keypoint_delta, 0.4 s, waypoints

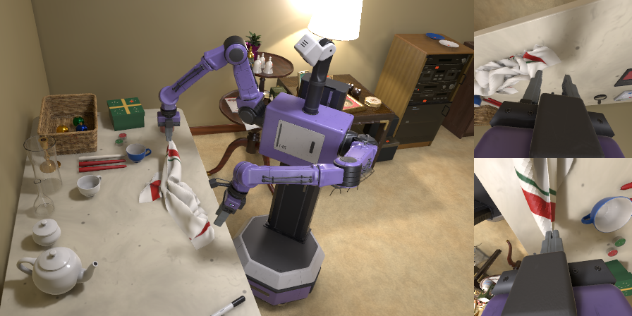R -202 995 1447, 0 100 -1, -98 0 -20, 2. L 42 985 967, -36 93 -6, -9 -10 -99, 42. Camera 1119, 6 60 80, 99 -10 0

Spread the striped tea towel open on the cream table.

R500499500494501503503501504 L485530490504499492466487490
